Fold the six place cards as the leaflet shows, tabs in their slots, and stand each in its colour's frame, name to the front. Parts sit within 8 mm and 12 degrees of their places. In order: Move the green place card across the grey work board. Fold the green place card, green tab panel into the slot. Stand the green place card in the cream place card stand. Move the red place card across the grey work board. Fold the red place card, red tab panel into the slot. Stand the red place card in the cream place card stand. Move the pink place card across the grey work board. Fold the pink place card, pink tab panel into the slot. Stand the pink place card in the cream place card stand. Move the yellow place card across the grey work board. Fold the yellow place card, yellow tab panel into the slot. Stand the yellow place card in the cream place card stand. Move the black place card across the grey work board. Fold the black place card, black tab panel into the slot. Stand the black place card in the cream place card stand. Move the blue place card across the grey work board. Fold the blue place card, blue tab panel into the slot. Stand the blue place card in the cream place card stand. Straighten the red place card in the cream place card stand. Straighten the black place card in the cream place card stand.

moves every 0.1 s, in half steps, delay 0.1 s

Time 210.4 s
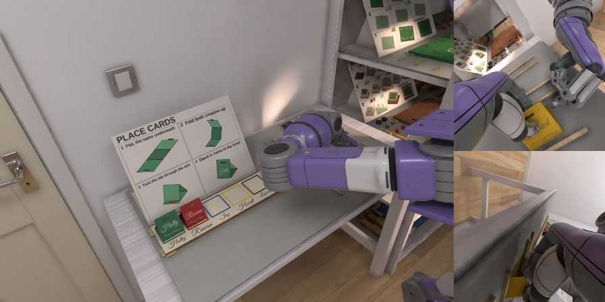C536 R594674441438537569428508431000t522544581i518547624m506544574r490540566e713645432 L584670449496600497417495445015t515468624i521438625m504438625r488438621e520611382

R543480531495504496500 L498490501
R543478538492506496500i500498500 L498482501
R541480542489508495500 L497478500i500503500
R539484546488510494500i500499500 L493474497500498500500m500503499
R536486548488508494500i500501501 L485470493500492500500i500503499
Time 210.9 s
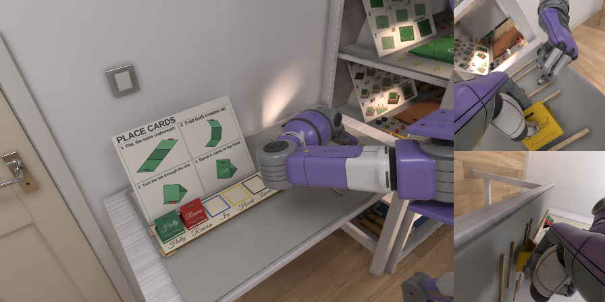C536 R606669451443544569425505434000t522544581i518546624m506544574r490540566e723631437 L583666449496600497417495445014t515467624i521438625m504438625r488438621e519610382

R533490550492506496500 L469470487500484500500t500495499i500503499
R531492554495506496500 L456472482500478500500e476474458
R530492557 L447474476500474500500
R526492555 L445480473500472500500
R523498550 L442490470500470500500
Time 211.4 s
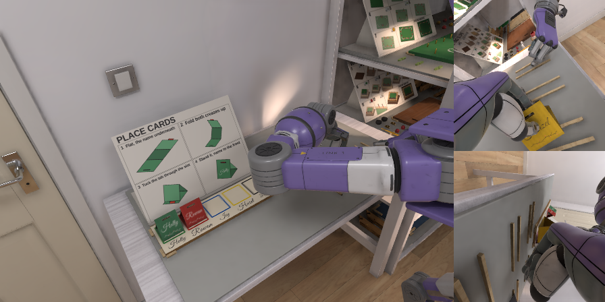C536 R615667465447550569422504437000t522544580i518546624m506544574r490540566e727615443 L573658445496600497428495430013t515467624i521438625m504439625r488438621e514604372

R517498539 L442498470499470498500
R510498525 L439500469497470500500
R504500512 L452500477498476501500
L478500489500488500500
R501500502
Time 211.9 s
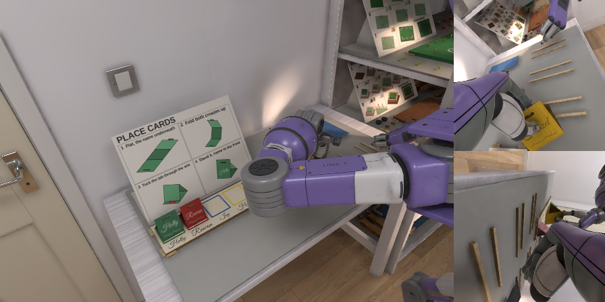C536 R618666473448550569422504438000t522544580i518546624m506544574r490540566e728609445 L559657438497600496448495415013t515467624i521438625m504439625r488438621e510602356

hold
hold
L476498487500488500500
L450496474500474500500
L437498469500468500500e497484439
L435502470500470500500
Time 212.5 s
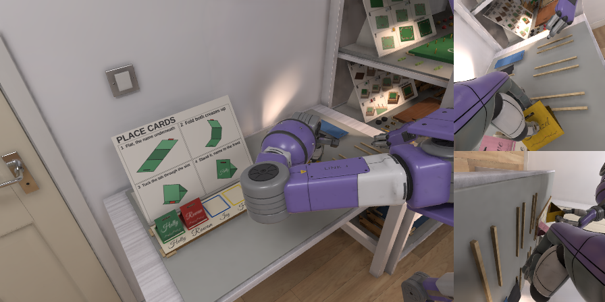C536 R619666473448550569422504438000t522544580i518546624m506544574r490540566e728609445 L555657436498600495454495412013t515467624i521438625m504439625r488438621e509602350

L436502474498470501500
L438500475498468501500
L442500480501468502500
L444502483501470502500
L445500484500470500500
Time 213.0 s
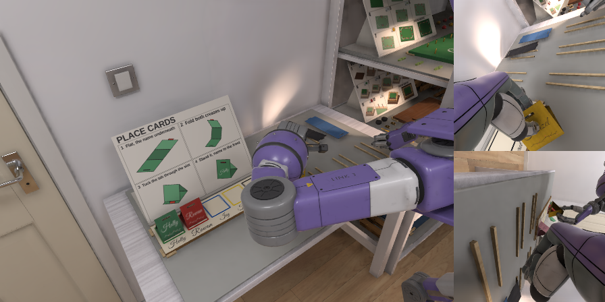C536 R618666473448550569422504438000t522544580i518546624m506544574r490540566e728609445 L537657428499600495484495401013t515467624i521438625m504439624r488438621e510599336

L444498486500468500500
L444498486500468500500
L445500484498470501500
L445500484498470501500
L444500486500470500500
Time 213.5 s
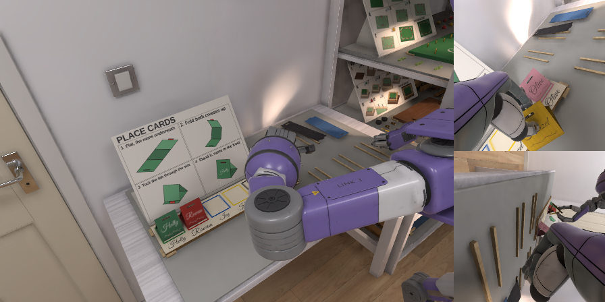C536 R618666473448550569422504438000t522544580i518546624m506544574r490540566e728609445 L521657424501600495514495401013t515467624i521438625m504439624r488438621e511597329

L446500486500470500500
L448502488501470502500
L448504495501472502500
L447504505501476502500
L446506521501480502500e493500525
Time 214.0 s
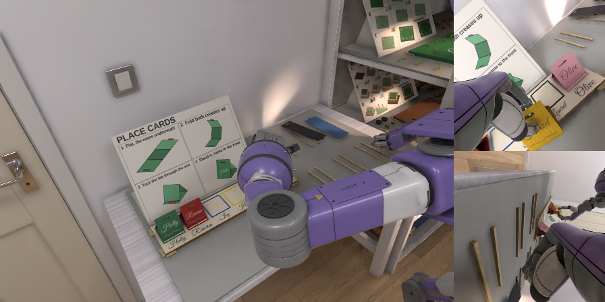C536 R618666473448550569422504438000t522544580i518546624m506544574r490540566e728609445 L507657421502600495541495409013t515467624i521438625m504439624r488438621e511597326

L447508532502484503500
L455514536504490502500
L462520534504492502500
L476522522
L486520512501498502500
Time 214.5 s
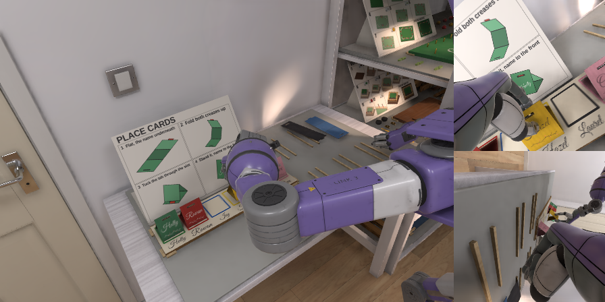C536 R618666473448550569422504438000t522544580i518546624m506544574r490540566e728609445 L494660428502600498552497415013t515467624i521438625m504439624r488438621e510599334

L492516506
L495510503
hold
L500502500
hold
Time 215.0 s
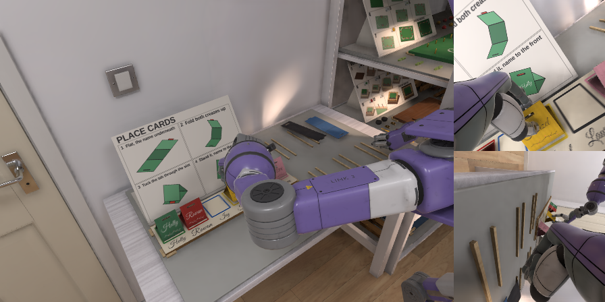C536 R618666473448550569422504438000t522544580i518546624m506544574r490540566e728609445 L491664430501600498554498416013t515467624i521438625m504439624r488438621e510600337

hold
hold
L497502500503500500500
L496506501506502501500
L496510501506502501500
L497510500504502502500
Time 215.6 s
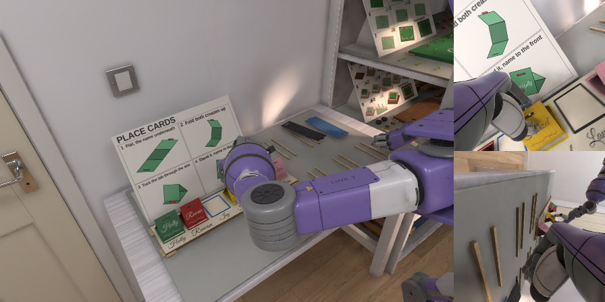C536 R618666473448550569422504438000t522544580i518546624m506544574r490540566e728609445 L491665431500600501553501415013t515467624i521438625m504439624r488438621e510601336

L497510500
hold
L501502502
hold
hold
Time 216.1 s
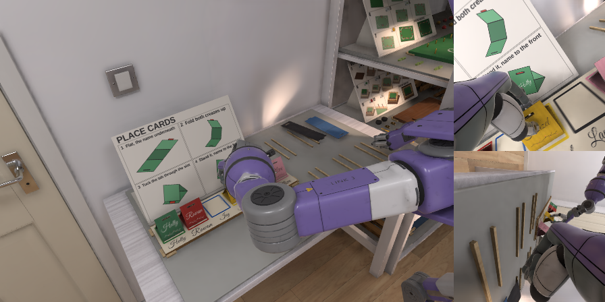C536 R618666473448550569422504438000t522544580i518546624m506544574r490540566e728609445 L490667431500600502552502415013t515467624i521438625m504439624r488438621e510601336

hold
Lt500498500i500502500m500501500
Lt500501500i500501500m500501500
Li500499500m500499500r500499500
Lt500502500i500498500m500498500r500498500
Lt500502500i500497500m500497500r500497500
Lt500503500i500496500m500496500r500496500
Lt500509500i500492500m500491500r500491500
Lt500513500i500488500m500487500r500488500
Li500490500r500490500
